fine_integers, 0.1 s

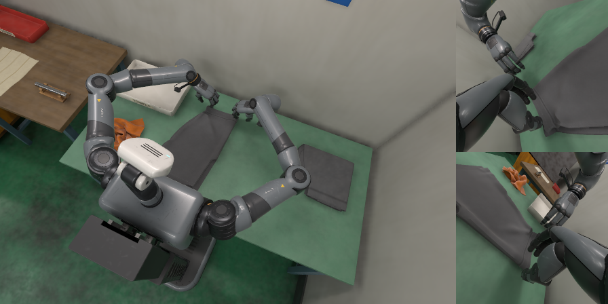R 628 -95 137, 14 1 -99, -1 100 1, 38, tips 17 20 124, 26 74 124, 6 74 125, -15 74 121. L 633 103 135, 14 0 -99, -2 100 0, 38, tips 17 -20 124, 26 -74 125, 6 -74 124, -15 -74 121. Base. Camera -66 -240 1162, 43 12 -90, 40 -91 8
62817,-9465,13706,-126,29968,88,3764,1703,1957,12368,2598,7376,12444,560,7365,12488,-1499,7397,12142,63330,10312,13460,-247,29999,-26,3769,1698,-1974,12375,2599,-7395,12463,560,-7391,12425,-1500,-7398,12124,0,0,0

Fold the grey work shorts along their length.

63154,-9203,13586,-125,29967,89,3737,1698,1985,12365,2604,7349,12493,560,7359,12491,-1534,7381,12142,63548,10413,13240,-246,29997,-23,3781,1729,-1930,12361,2566,-7416,12464,560,-7310,12448,-1534,-7378,12121,0,0,0
